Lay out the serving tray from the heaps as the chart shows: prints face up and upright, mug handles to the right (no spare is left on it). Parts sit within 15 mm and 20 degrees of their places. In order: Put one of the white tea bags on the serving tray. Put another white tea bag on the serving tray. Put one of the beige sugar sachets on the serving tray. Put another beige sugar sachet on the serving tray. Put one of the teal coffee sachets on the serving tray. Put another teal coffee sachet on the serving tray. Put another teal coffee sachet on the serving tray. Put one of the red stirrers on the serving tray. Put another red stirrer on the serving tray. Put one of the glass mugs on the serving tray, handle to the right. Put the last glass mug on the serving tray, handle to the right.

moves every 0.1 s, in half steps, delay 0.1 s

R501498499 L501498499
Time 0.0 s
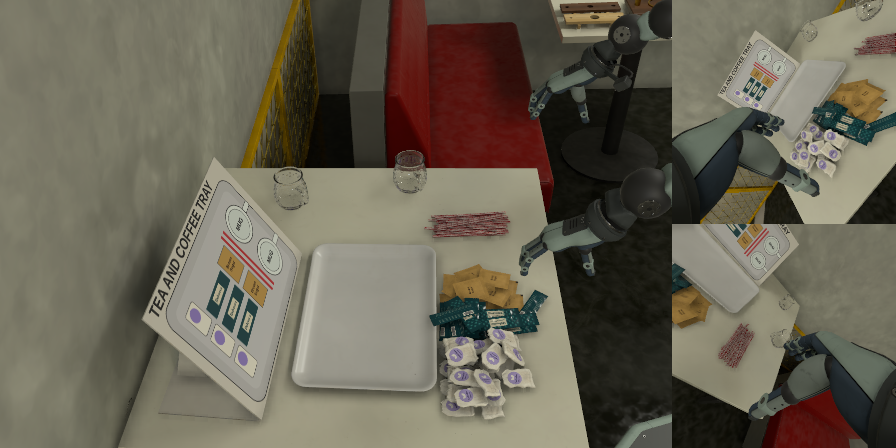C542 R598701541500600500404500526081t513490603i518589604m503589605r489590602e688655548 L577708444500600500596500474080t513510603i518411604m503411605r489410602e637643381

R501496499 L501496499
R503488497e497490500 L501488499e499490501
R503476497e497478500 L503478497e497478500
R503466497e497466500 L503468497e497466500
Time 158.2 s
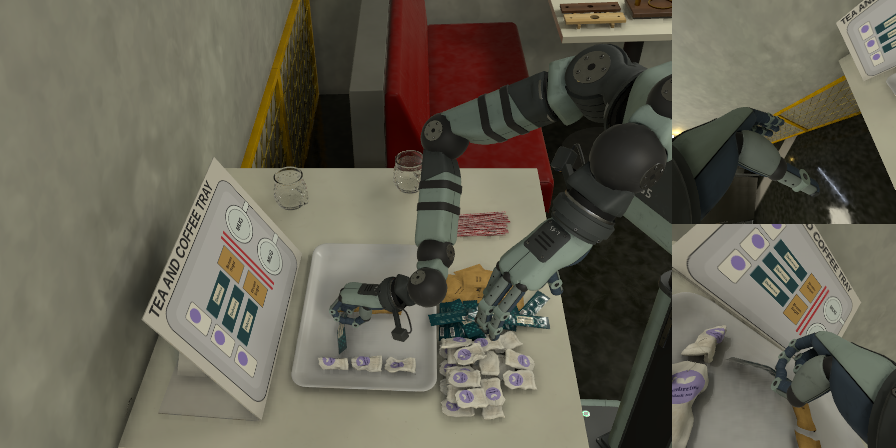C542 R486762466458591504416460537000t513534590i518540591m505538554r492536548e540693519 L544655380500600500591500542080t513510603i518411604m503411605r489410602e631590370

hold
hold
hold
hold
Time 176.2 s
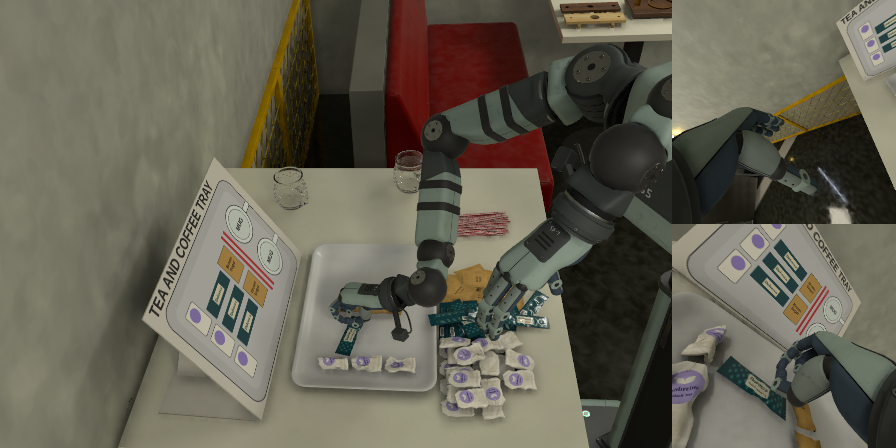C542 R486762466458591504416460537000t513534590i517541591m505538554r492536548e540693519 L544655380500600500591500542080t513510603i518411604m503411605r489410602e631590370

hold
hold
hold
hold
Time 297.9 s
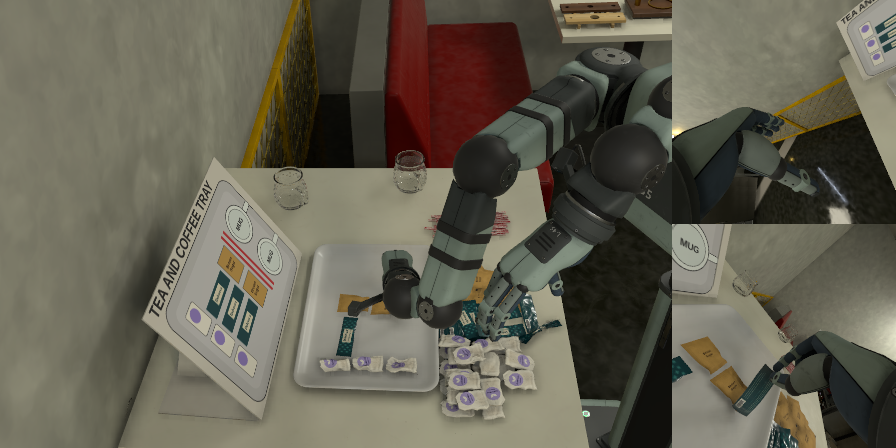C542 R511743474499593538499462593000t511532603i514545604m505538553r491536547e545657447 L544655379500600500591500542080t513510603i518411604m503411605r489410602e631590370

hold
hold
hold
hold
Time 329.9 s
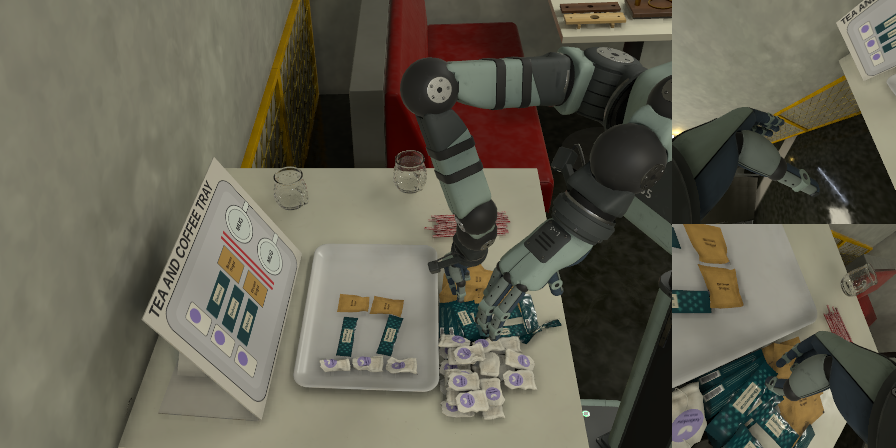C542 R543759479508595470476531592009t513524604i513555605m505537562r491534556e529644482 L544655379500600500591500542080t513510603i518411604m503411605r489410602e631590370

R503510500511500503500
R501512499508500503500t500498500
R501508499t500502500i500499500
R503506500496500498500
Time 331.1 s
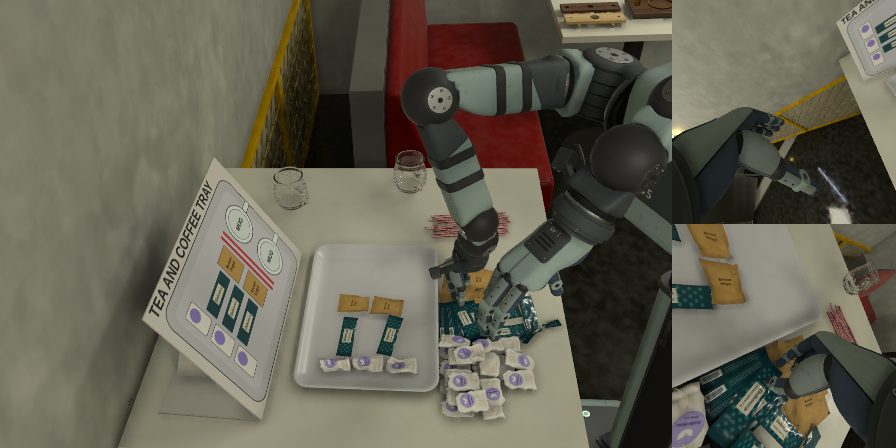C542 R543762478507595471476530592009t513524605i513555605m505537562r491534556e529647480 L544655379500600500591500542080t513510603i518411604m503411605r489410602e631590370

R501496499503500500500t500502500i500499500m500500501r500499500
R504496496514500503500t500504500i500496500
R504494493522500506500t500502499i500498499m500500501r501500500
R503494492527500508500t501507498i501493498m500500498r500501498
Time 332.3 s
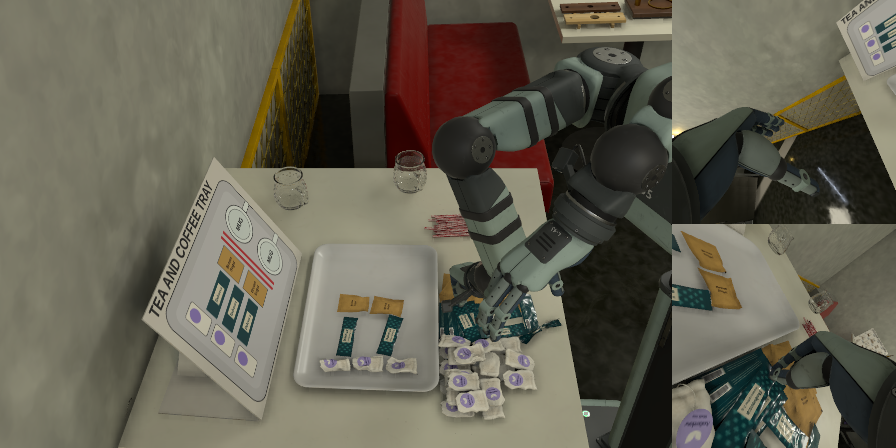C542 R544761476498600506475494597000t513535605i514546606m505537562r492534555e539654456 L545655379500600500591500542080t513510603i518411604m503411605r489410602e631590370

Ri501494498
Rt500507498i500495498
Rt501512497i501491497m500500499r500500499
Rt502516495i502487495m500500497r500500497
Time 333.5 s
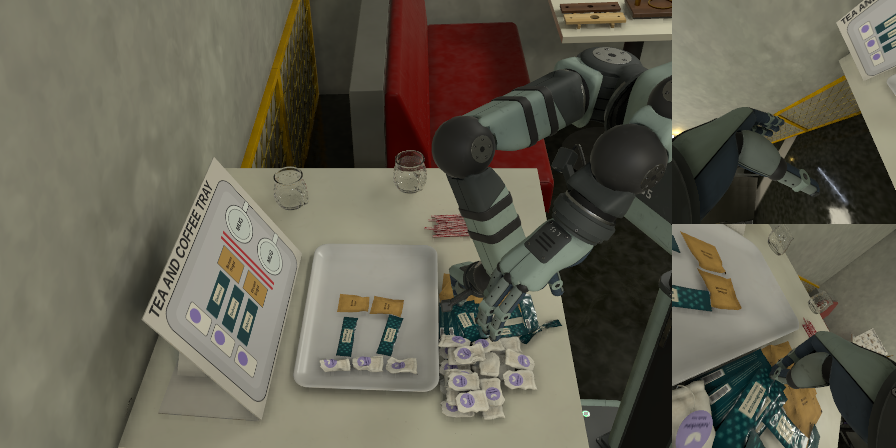C542 R544761476498600506475494597000t512536605i515542605m505537559r492534552e539654456 L544655379500600500591500542080t513510603i518411604m503411605r489410602e631590370

Rt501506498i500495498r500500498
Ri500496498m500500499r500500499
R503492494t502500499i500502500m500500501r500500501
R505484487499500499500t502488500i499515502m500500504r500500503
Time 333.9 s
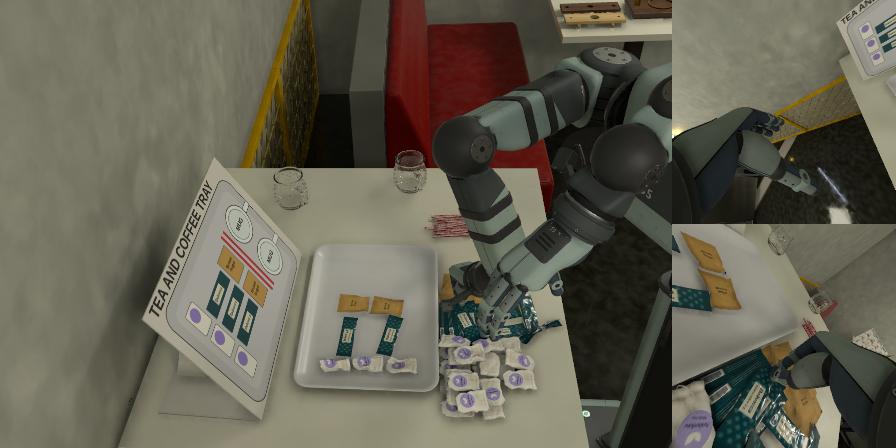C542 R544761476498600506475494597000t511534605i514542605m505537557r492534551e539654456 L544655379500600500591500542080t513510603i518411604m503411605r489410602e631590370

R508486479t501479500i499520501m500500505r500499504
R511492473t500479500i498525501m500500505r500499504
R511494471t500486499i499518498r500500502
R509494472i499510498
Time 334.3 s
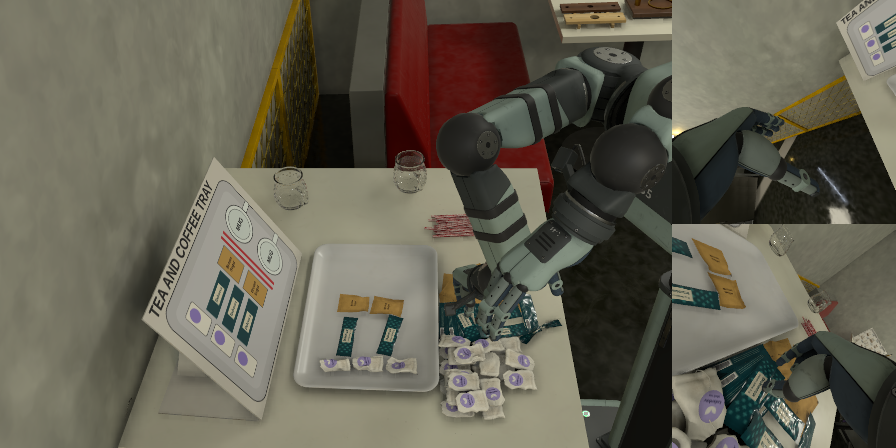C542 R545758471499600506475494597021t512515605i513561607m505537562r492533555e540652454 L544655379500600500591500542080t513510603i518411604m503411605r489410602e631590370

R506496483i500503499
Rt500499500
R501502501
hold
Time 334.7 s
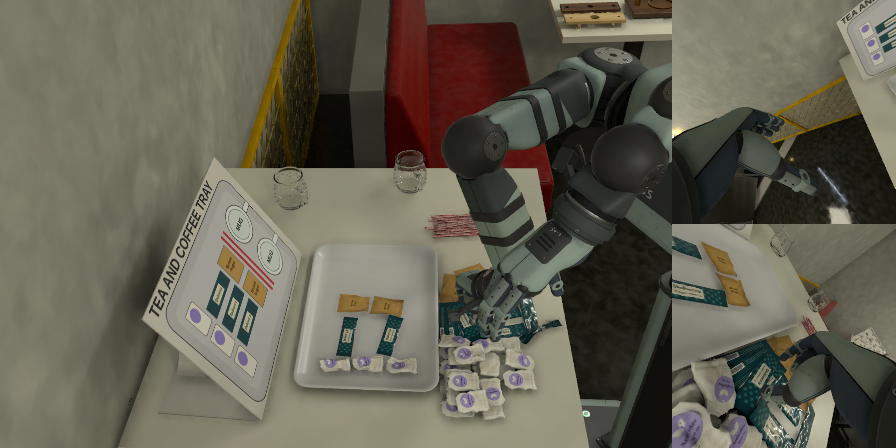C542 R546758467499600506475494597028t513512604i513567605m505537563r492534555e542651452 L545655379500600500591500542080t513510603i518411604m503411605r489410602e631590370

hold
R501500501
Re493504507
hold
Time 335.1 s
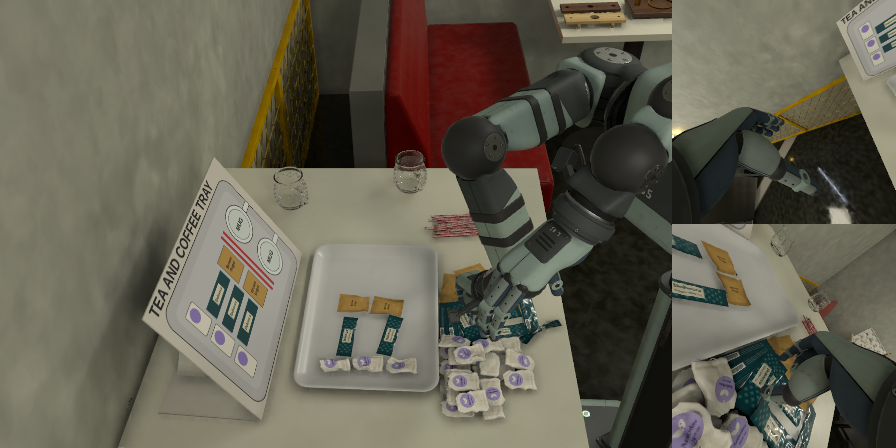C542 R546758467499600506475494597028t512511605i513567605m505537563r492534555e542652451 L544655379500600500591500542080t513510603i518411604m503411605r489410602e631590370

hold
hold
hold
hold
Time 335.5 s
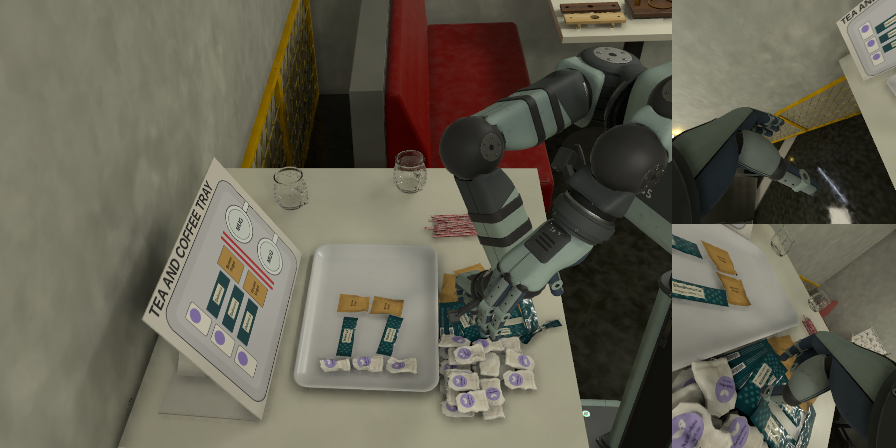C542 R546758467499600505475494597028t512511605i513567605m505537563r492534555e541652452 L544655379500600500591500542080t513510603i518411604m503411605r489410602e631590370

hold
hold
hold
hold
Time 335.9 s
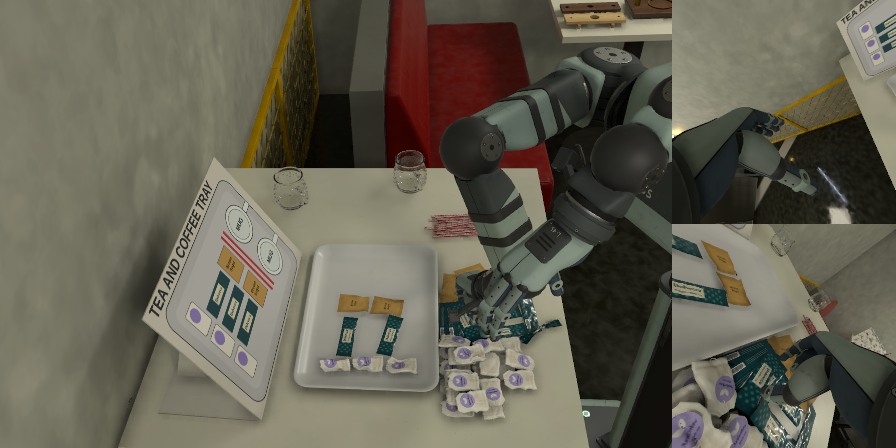C542 R546758467499600506475494597028t512511605i513567605m505537563r492534555e541652452 L544655379500600500591500542080t513510603i518411604m503411605r489410602e631590370

hold
hold
hold
R501506499
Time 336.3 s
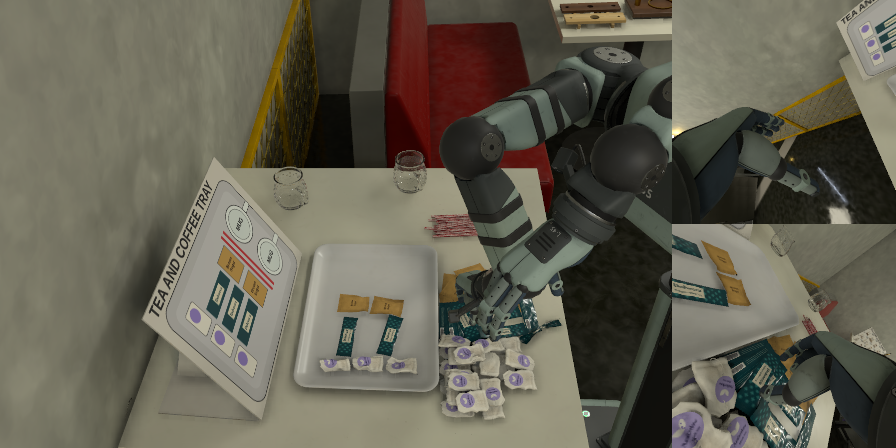C542 R546758467499600506475494597028t512511605i513567605m505537563r492534555e541652452 L544655379500600500591500542080t513510603i518411604m503411605r489410602e631590370

R500512497499498501500
R500514497
R500512497500498500500
R501510499
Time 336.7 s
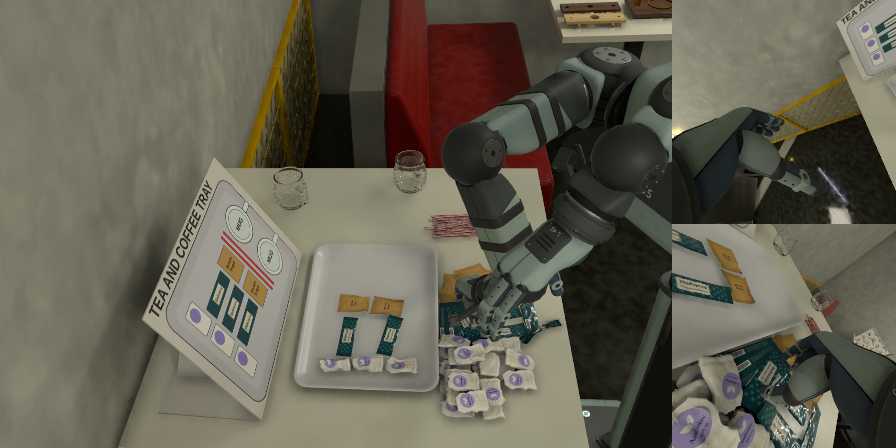C542 R546761467499600505474495596028t512511605i513567605m505537563r492534555e541654452 L544655379500600500591500542080t513510603i518411604m503411605r489410602e631590370

R501508501
hold
hold
Rt500502500i500498500
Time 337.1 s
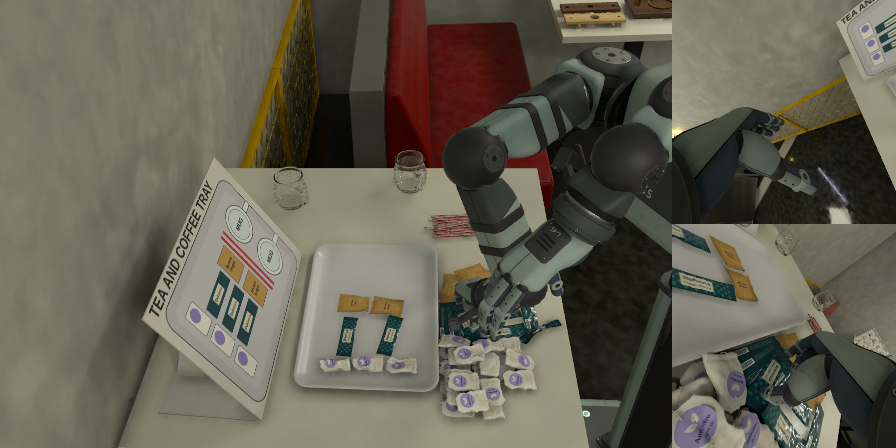C542 R546762466499600505474495596028t512511605i513567605m505537563r492534555e542656451 L544655379500600500591500542080t513510603i518411604m503411605r489410602e631590370

hold
Rt500507499i500494499m500500499r500500499
Rt501511499i501490499m500500497r500500497
Rt501512498i501488498
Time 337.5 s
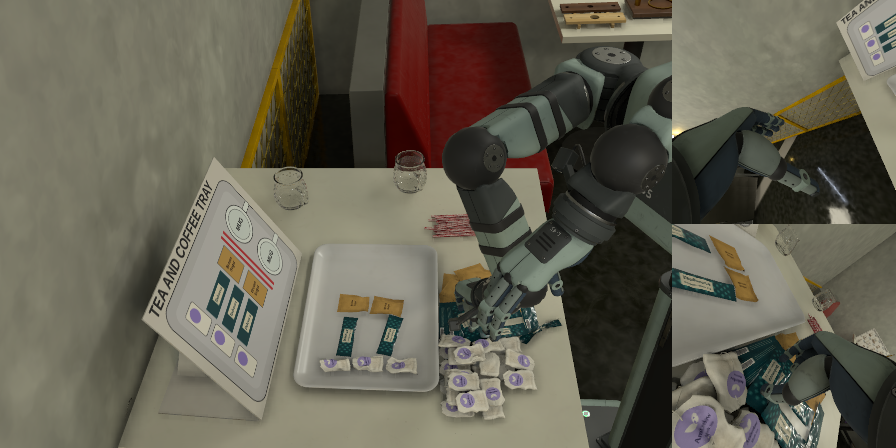C542 R546762466499600505474495596022t513515604i513564605m505537562r492534555e542656451 L544655379500600500591500542080t513510603i518411604m503411605r489410602e631590370

Rt501511498i501490498m500500497
Rt499497501i499502501m500500502r500500503
Rt499498502i499502502r500500503
Rt499497501i499502501
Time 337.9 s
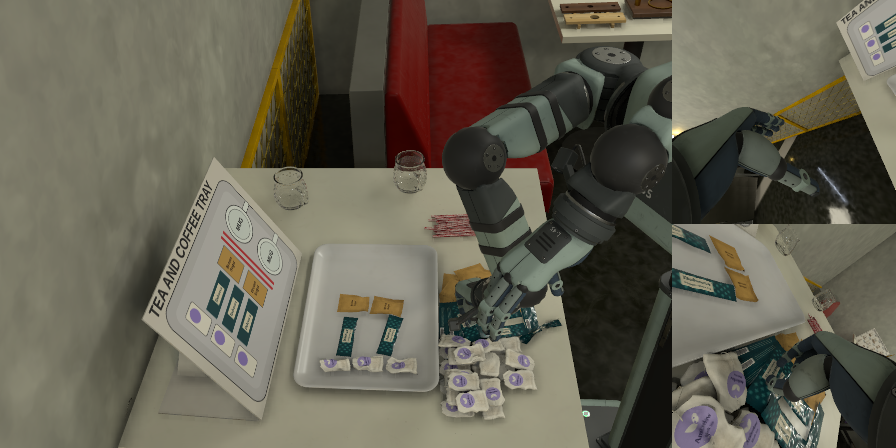C542 R546762466499600505474495596010t513523603i513556604m505537560r492534554e542656451 L544655379500600500591500542080t513510603i518411604m503411605r489410602e631590370

Rt501506499i501493499m500500499r500500499
Rt500502500i500498500m500500501r500500501
Rt500501500r500500501
Rt500504499i500497499m499500500r500500499
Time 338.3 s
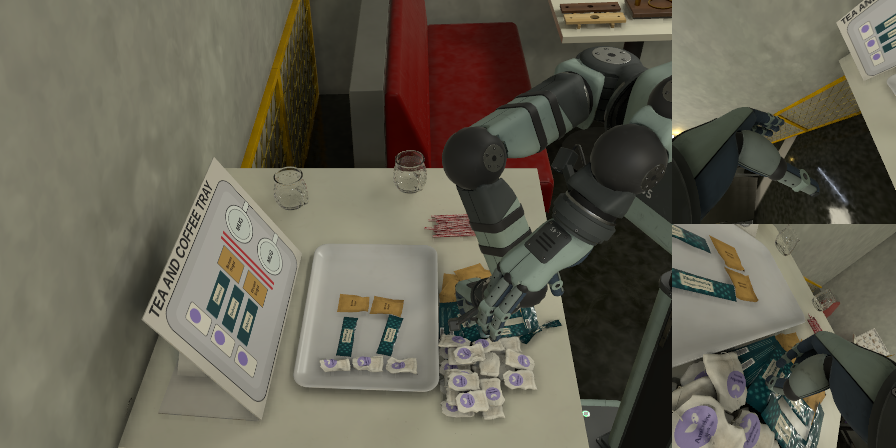C542 R546762466499600505474495596008t513525604i513554605m506537562r492534555e542656451 L544655379500600500591500542080t513510603i518411604m503411605r489410602e631590370

Rt500501500i500499500m499500500r500499500
Rt500501500i500497500r500500499
Rt500504499i500495499m500500499r500500499
Rt500498500i500501500m500500501r500500501
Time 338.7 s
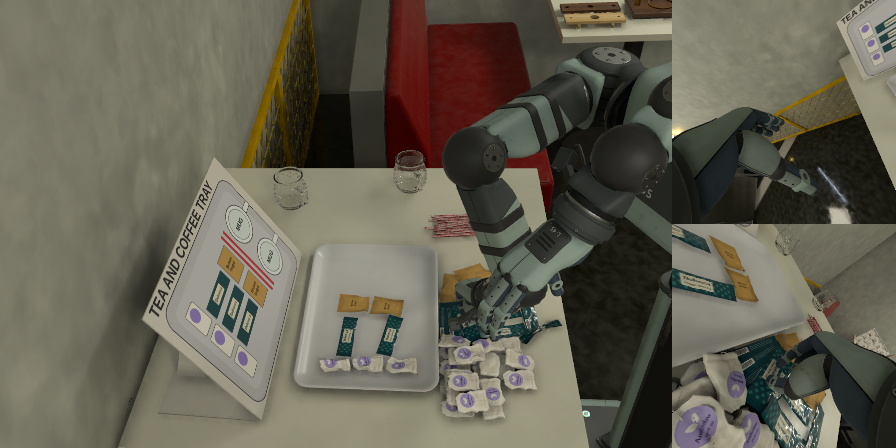C542 R546762466499600505474495596006t513526604i513553605m505536562r492533555e542656451 L544655379500600500591500542080t513510603i518411604m503411605r489410602e631590370

Rt500503500i500497499m501500500r500500501
Rt500497501i500502501m500500501
Rt500502501i500498501
Rt499500500i500501500
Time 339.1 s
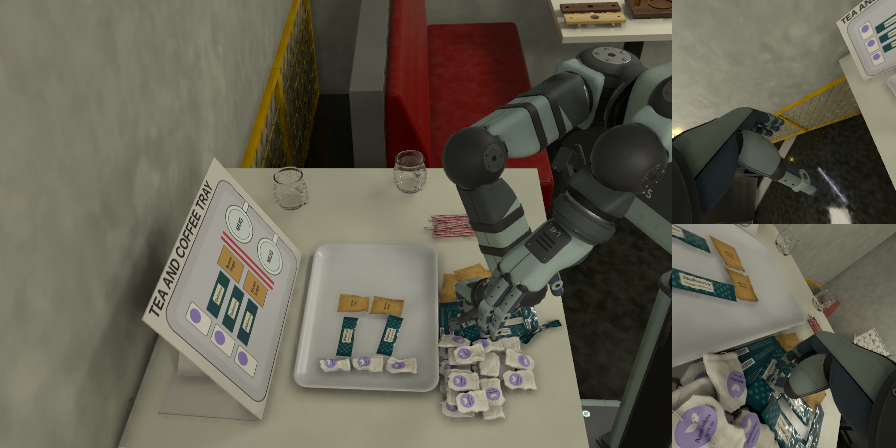C542 R546762466499600505474495596004t513527604i513551605m505536562r492534556e542656451 L544655379500600500591500542080t513510603i518411604m503411605r489410602e631590370

Rt500506499i501495499m500500499r500500499
R501498501t500502500i500498500m501500500r500501500
Rt500503501i500498501m501500500r500501500
R500498500t500502501i500498501m500500501r500500501
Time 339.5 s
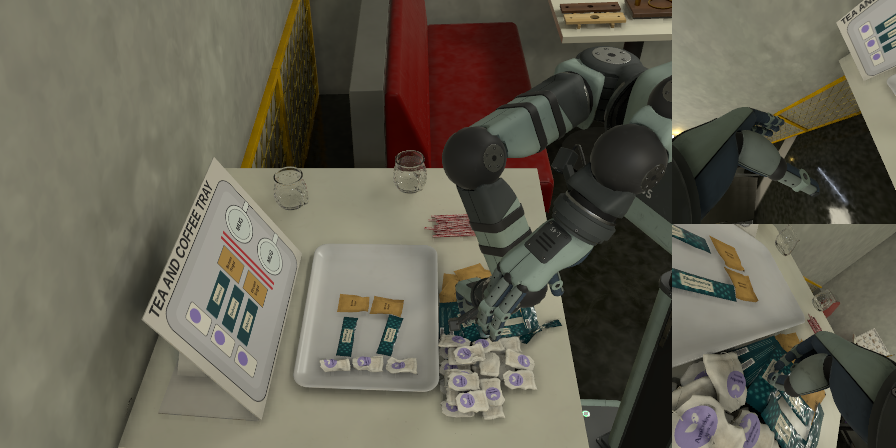C542 R546762466499600505474495596000t513530604i514548605m505536562r492534555e542656451 L544655379500600500591500542080t513510603i518411604m503411605r489410602e631590370

Rt500504500i500496500
Rt500505500i501494500r500499500
Rt500505500
Rt500502500i500498500
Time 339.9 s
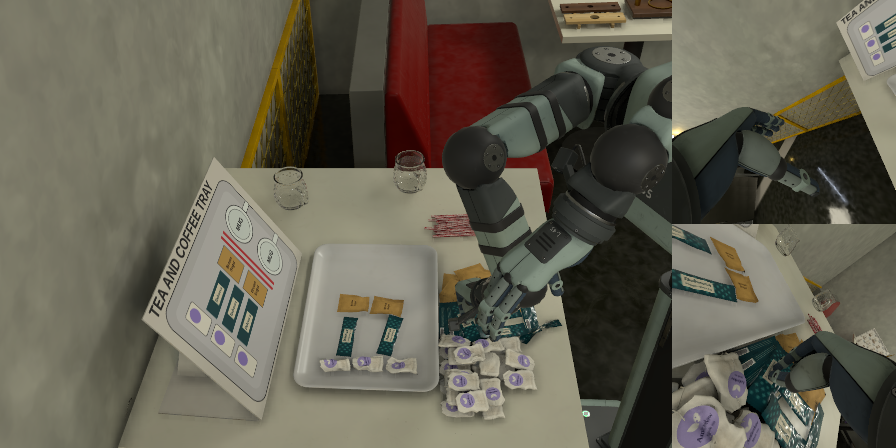C542 R545762466499600505474495596000t513533605i514545606m505536563r492534556e542656451 L544655379500600500591500542080t513510603i518411604m503411605r489410602e631590370

Rt500506498i501493498m500500499r500500499
Rt501511496i502488496m500500497r500500497
Rt501513495i502486494
Rm500500497
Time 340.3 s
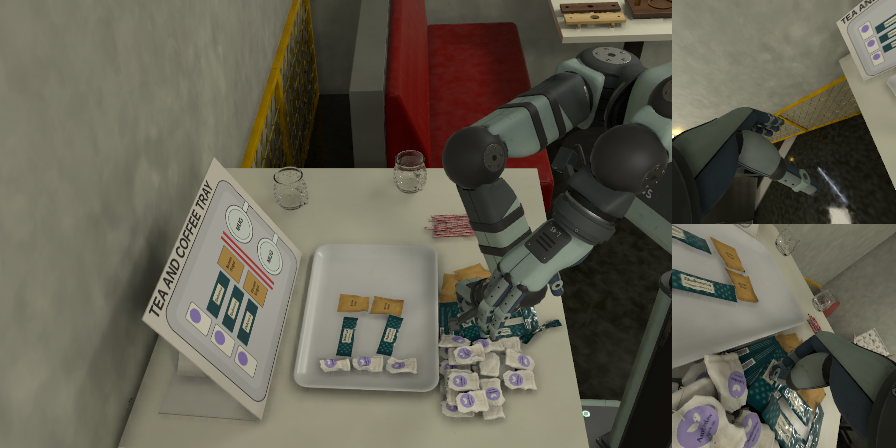C542 R545762466499600505474495596000t513535605i515542605m505537561r492534554e542656451 L544655379500600500591500542080t513510603i518411604m503411605r489410602e631590370

Rm500500497r500500498
Ri502488495r500500498
Rm500500497r500500498
Rr500500498
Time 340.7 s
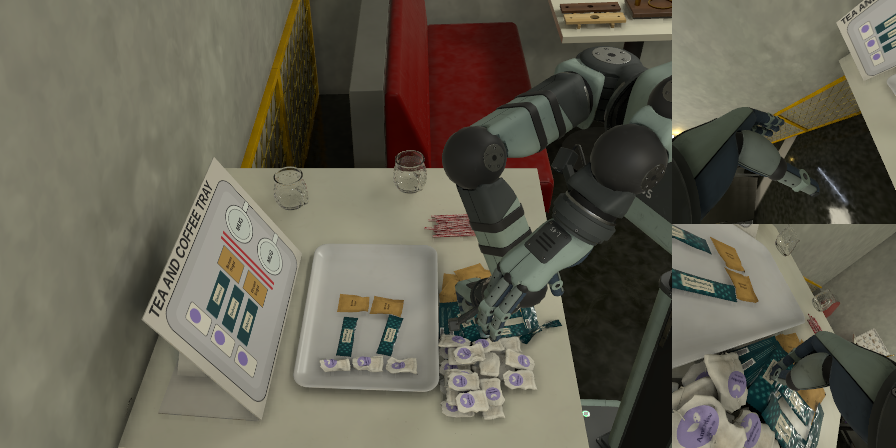C542 R546762466499600505474495596000t512535604i514542605m505537558r492534551e542656451 L544655379500600500591500542080t513510603i518411604m503411605r489410602e631590370

Rm500500497r500500498
Rr500500498
Rm500500498r500501498
Rm500501498
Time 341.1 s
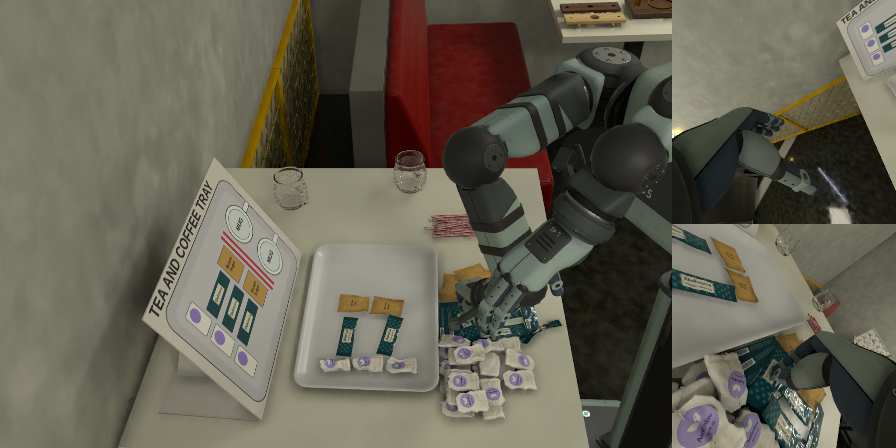C542 R546762466499600505474495596000t512535604i514542605m505537555r492534549e542656451 L544655379500600500591500542080t513510603i518411604m503411605r489410602e631590370

Rr500501499
Rr500501499
hold
Rr500501499
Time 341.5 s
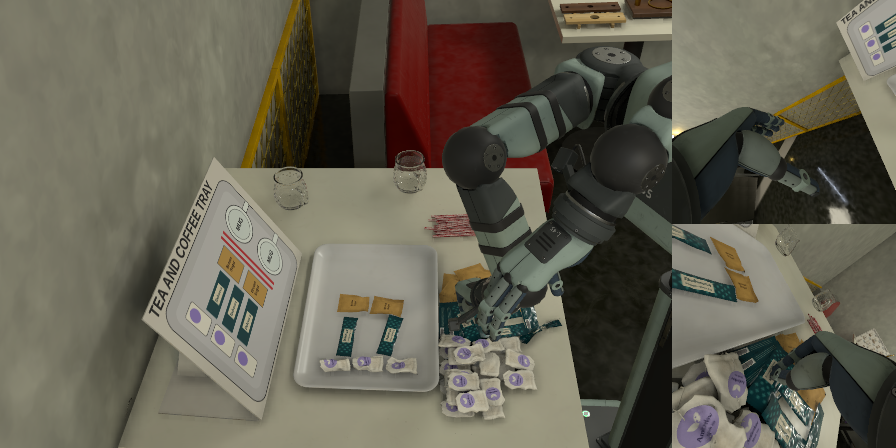C542 R546762466499600505474495596000t512535604i514542605m505538553r492535548e542656451 L544655379500600500591500542080t513510603i518411604m503411605r489410602e631590370

Rr500501499
R503498503t502511496i502489495r500501500
R503494503t501505498i501495498m500500502r500499502
R501492504t501501499i500500499m500499506r500498506
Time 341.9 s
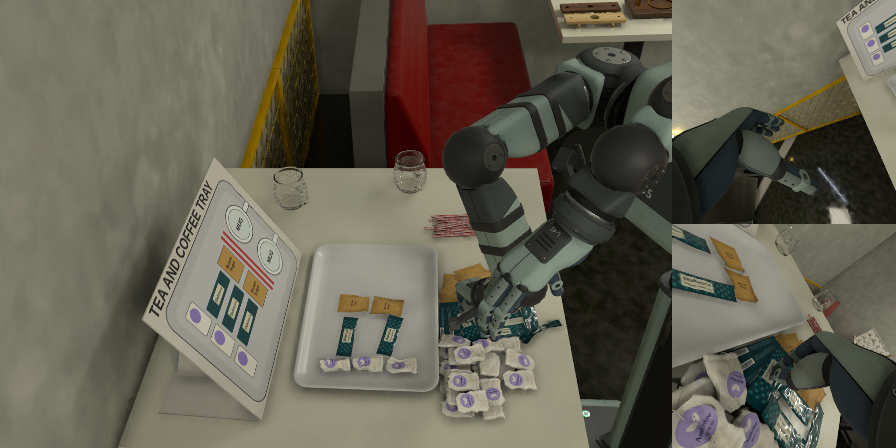C542 R546762466499600505474495596000t512535604i514542605m505538553r492536547e542656451 L544655379500600500591500542080t513510603i518411604m503411605r489410602e631590370

R501494504t501494500i499506500m500500507r500499506
Rt501491500i499509500m500500505r500500506
Rt501488500i499512500m500500504r500500504
Rt500488500i499513500m500500502
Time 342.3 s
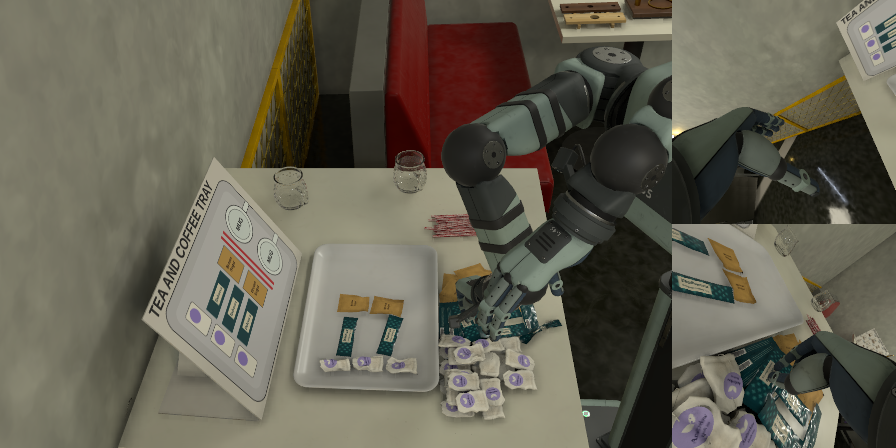C542 R546761467499600505474495596001t513529604i513549605m505537560r492535554e542655451 L544655379500600500591500542080t513510603i518411604m503411605r489410602e631590370

Rt499488500i499513500r500499501
R501502501t500488500i500512500m500500501
R501504501t500491500i500509500
R501508501
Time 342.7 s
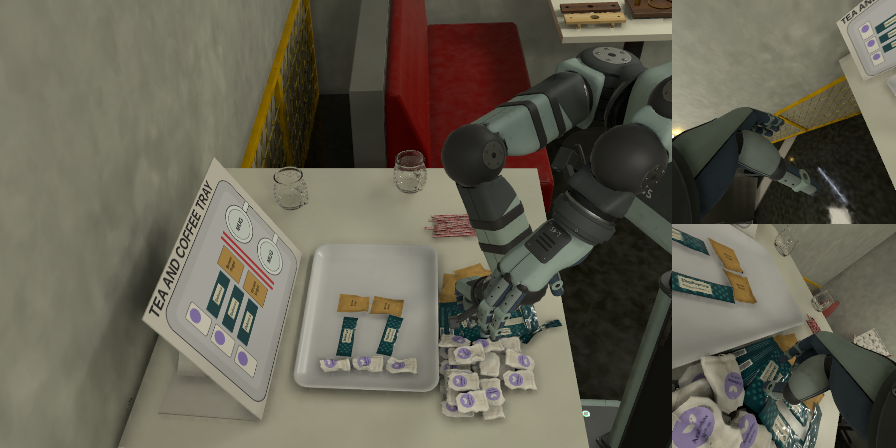C542 R546761467499600505474495596022t513516604i513564605m505537562r492534555e542655451 L544655379500600500591500542080t513510603i518411604m503411605r489410602e631590370

R501508501
R501506501
R501504501
hold
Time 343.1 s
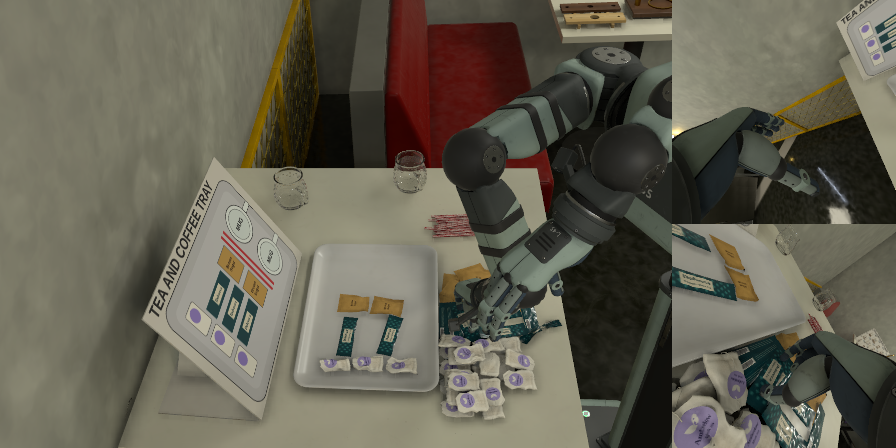C542 R546763467499600505474495596027t513512604i513567605m505537562r492534555e542656451 L544655379500600500591500542080t513510603i518411604m503411605r489410602e631590370

hold
R501500501
hold
hold
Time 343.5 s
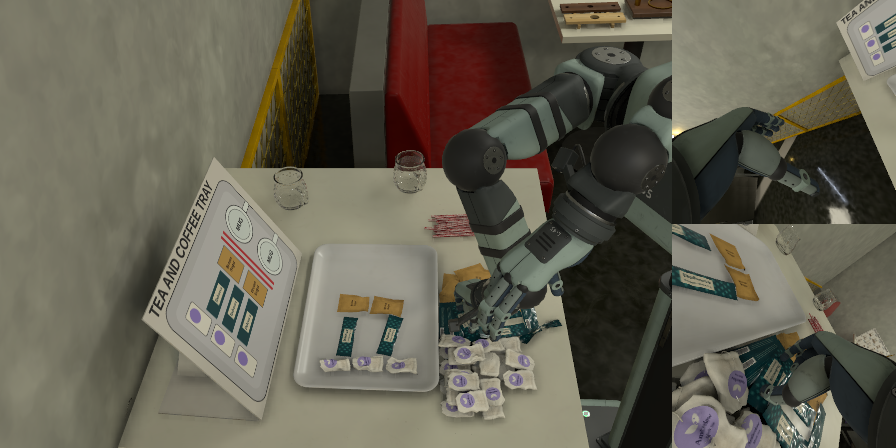C542 R546763467499600505474495596028t513512604i513567605m505537562r492534555e542657451 L545655379500600500591500542080t513510603i518411604m503411605r489410602e631590370

hold
hold
hold
hold
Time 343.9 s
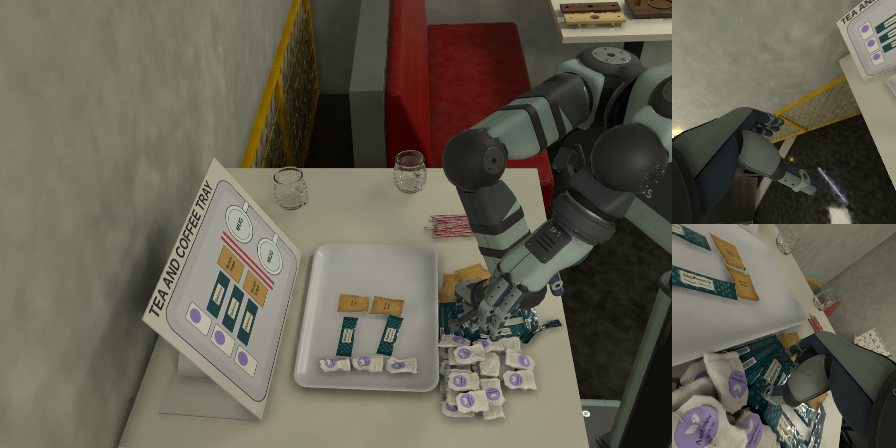C542 R546763467499600505474495596028t513512604i513567605m505537562r492534555e542657451 L544655379500600500591500542080t513510603i518411604m503411605r489410602e631590370

hold
hold
hold
Rt500502500i500499500
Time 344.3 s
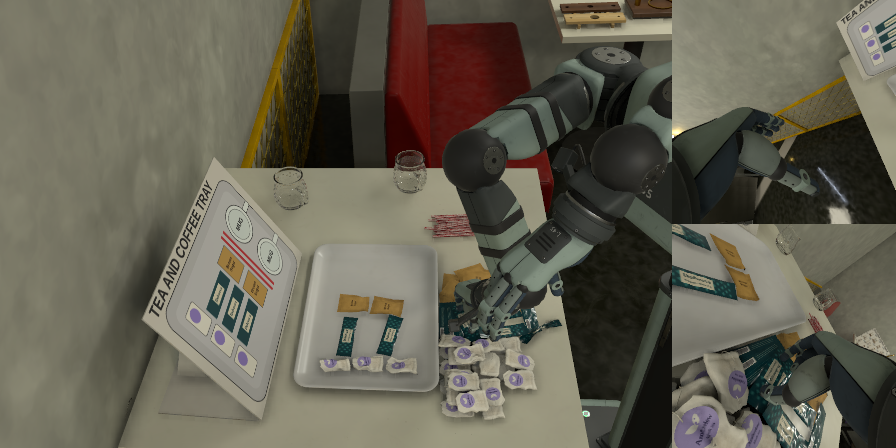C542 R546763467499600505474495596028t513512604i513567605m505537562r492534555e542657451 L544655379500600500591500542080t513510603i518411604m503411605r489410602e631590370

hold
Rt500506500i500495500m500500499r500500499
Rt501510499i501490499m500500497r500500498
Rt501512499i501488499r500500497
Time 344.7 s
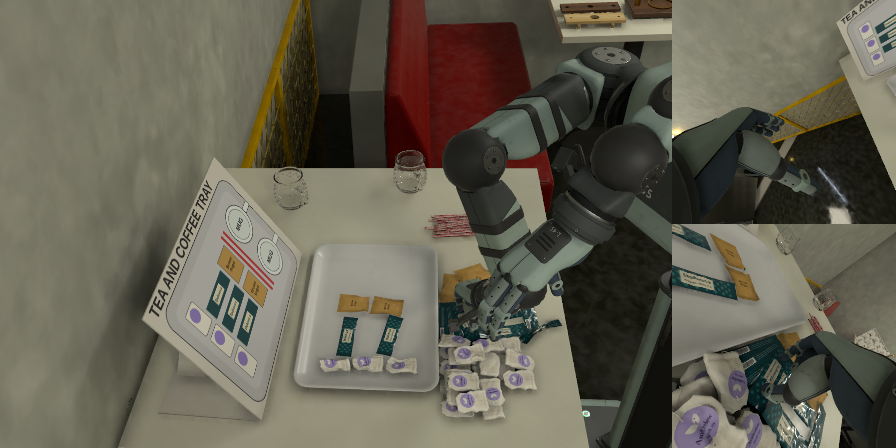C542 R546763467499600505474495596023t513515604i513565605m505537562r492534555e542657451 L544655379500600500591500542080t513510603i518411604m503411605r489410602e631590370

Rt501511498i501489498m500500497
Rt500509498i500492498m500500497r500500498
Rt500507499i500493499r500500498
Rt500505499m500500497r500500498
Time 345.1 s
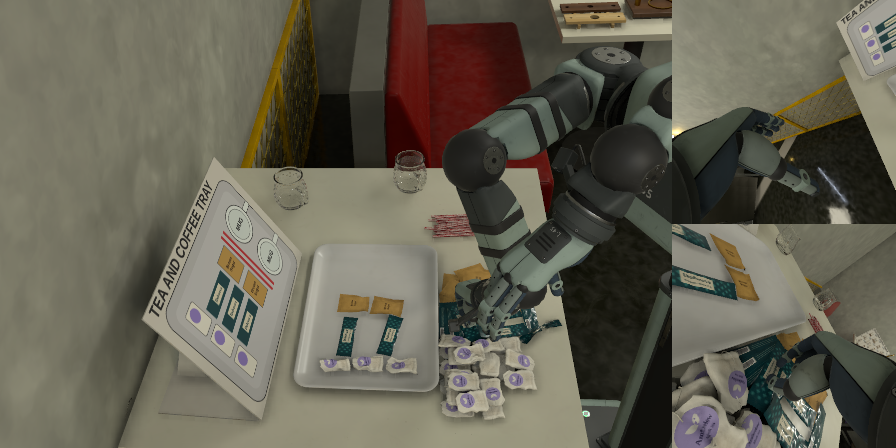C542 R546763467499600505474495596005t514527602i514552603m505537558r492534552e542657451 L544655379500600500591500542080t513510603i518411604m503411605r489410602e631590370

Rt500504500r500500498
Rt500505499i501496499m500500498r500500498
R501498501m500500498r500500498
Rt500504499i501496499m500500498r500501498
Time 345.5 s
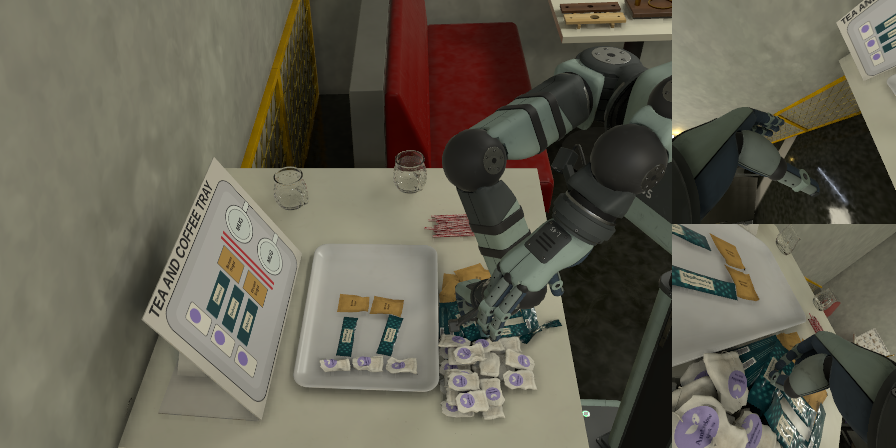C542 R546763467499600505474495596000t514533602i514548603m505537555r492534550e542657451 L544655379500600500591500542080t513510603i518411604m503411605r489410602e631590370

R501496501i500497500
Rt500502500m500501499r500501499
Rt499492503i498508503m500500506r500499505
R501498501t499496503i499505503m500500509r500499507
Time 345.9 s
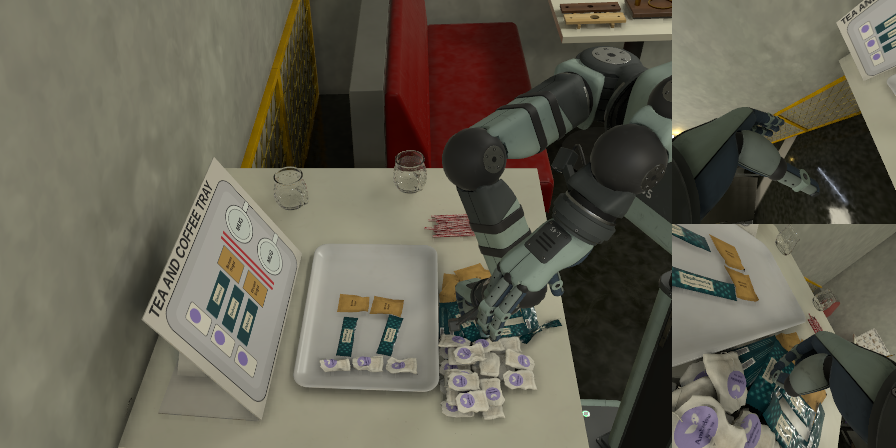C542 R546763467499600505474495596000t514535602i514546603m505537553r492535548e542656451 L544655379500600500591500542080t513510603i518411604m503411605r489410602e631590370

Rt499498502i499502502r500499507
Rt500502501i500497501
Rt500504500i501494500
Rt500504500i501494500
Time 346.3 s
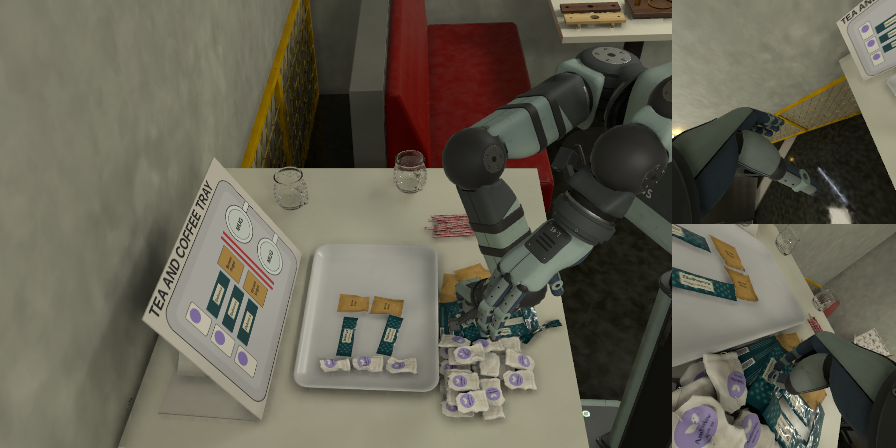C542 R546762466499600505474495596000t513532604i513549606m505537562r492533555e542656451 L544655379500600500591500542080t513510603i518411604m503411605r489410602e631590370

Rt500504500i501493499
Rt500504500i501494498
Rt500504500i501493498
Rt500506500
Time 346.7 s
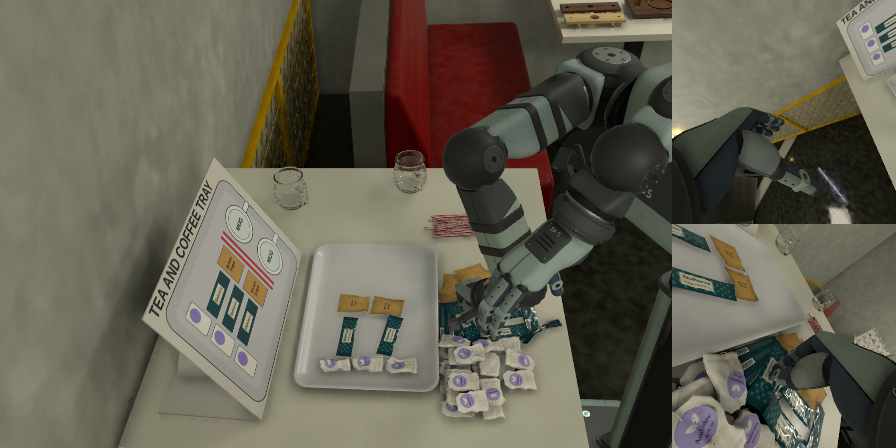C542 R546762466499600505474495596000t513534605i514543606m505537562r492533556e542656451 L544655379500600500591500542080t513510603i518411604m503411605r489410602e631590370

Rt500507499i500496499
Rt500506499i500497499
Rt501511497i501491497m500499499r500500499
Rt502515495i503486495m500500497r500500497
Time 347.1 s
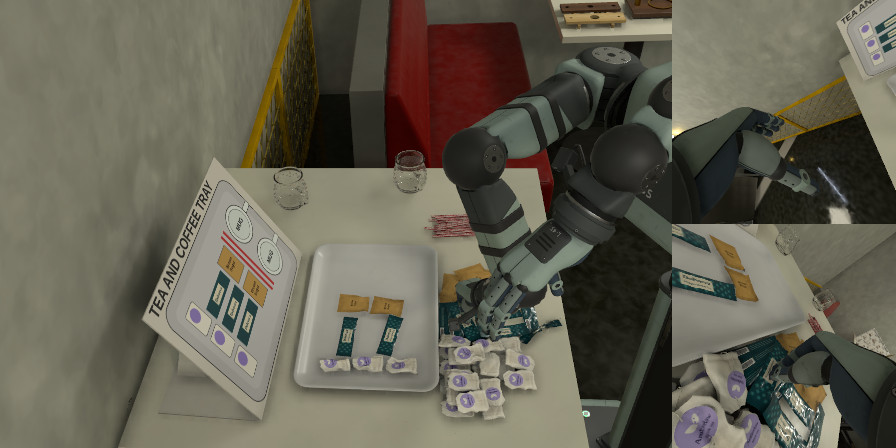C542 R546762466499600505474495596000t512535606i514544606m505537562r492533556e542656451 L544655379500600500591500542080t513510603i518411604m503411605r489410602e631590370

Rt502516494i503485494
Rm500500497
Rm500500497r500500498
Rr500500498
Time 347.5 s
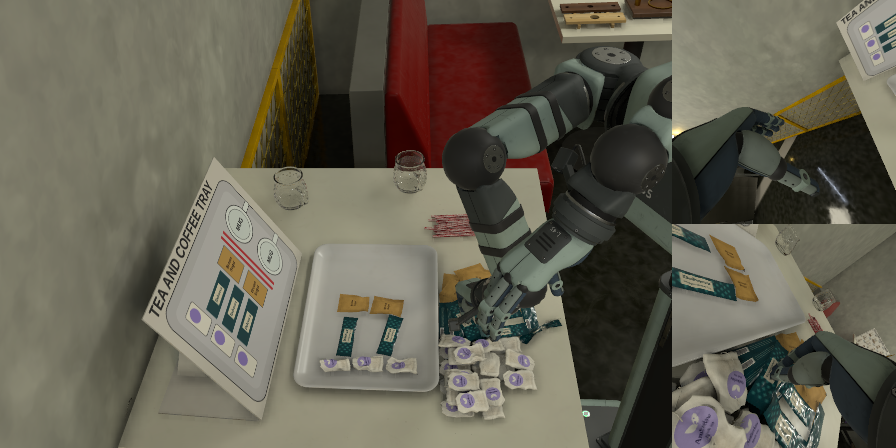C542 R546762466499600505474495596000t511536605i514543605m505537559r492533553e542656451 L544655379500600500591500542080t513510603i518411604m503411605r489410602e631590370

Rm500500497r500500498
Rr500500498
Rm500500498r500500498
Rm500500498r500500498
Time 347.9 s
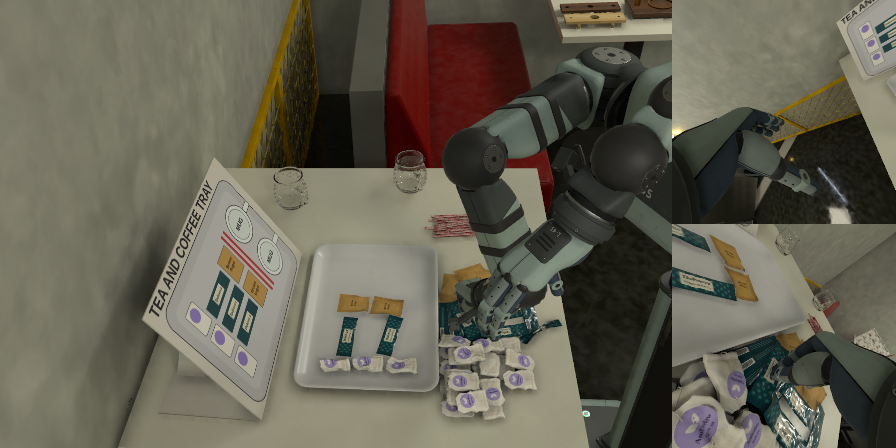C542 R546762466499600505474495596000t511536605i514543605m505537556r492534550e542656451 L544655379500600500591500542080t513510603i518411604m503411605r489410602e631590370

Rm500500498r500501498
Rm500500498
Rm500501498
Rr500501499
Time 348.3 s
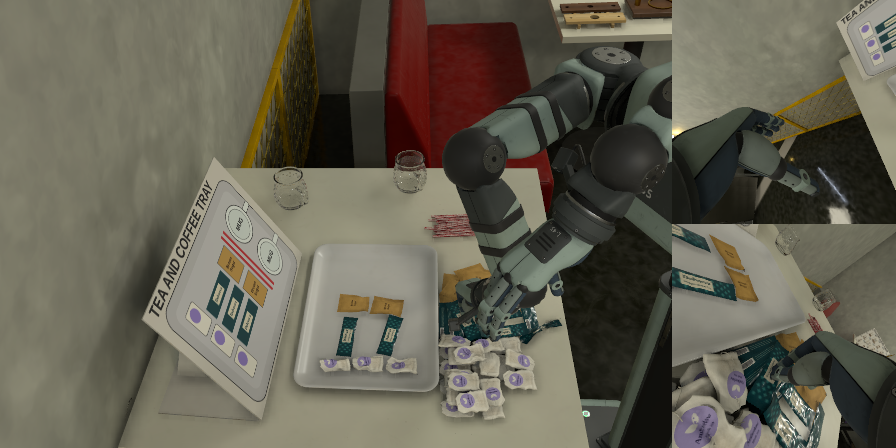C542 R546762466499600505474495596000t511536605i514543605m506537554r492534548e542656451 L544655379500600500591500542080t513510603i518411604m503411605r489410602e631590370

hold
hold
Rr500501499
hold
